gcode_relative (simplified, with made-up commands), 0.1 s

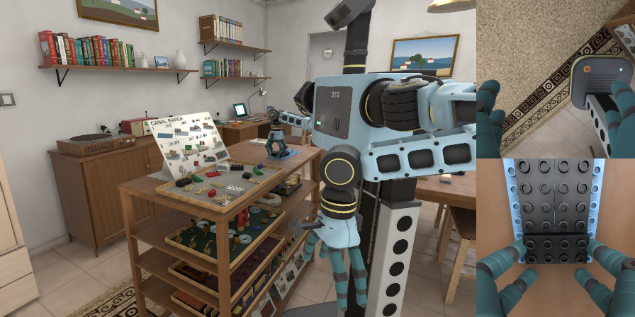R 46 -650 31, -1 1 -100, -61 79 1, 54, tips 18 -34 131, 19 36 132, -19 29 131, -19 -29 131. L 283 342 59, 0 0 -100, 0 -100 0, 112, tips 19 66 131, 19 -66 131, -19 -66 131, -19 66 131. Base. Camera 544 734 421, -19 -94 -27, -98 20 -2

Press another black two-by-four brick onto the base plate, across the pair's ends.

T1 G91 G1 X0.6 Y-0.7 Z-1.1 A0.0 B0.0 C0.0 S38.5
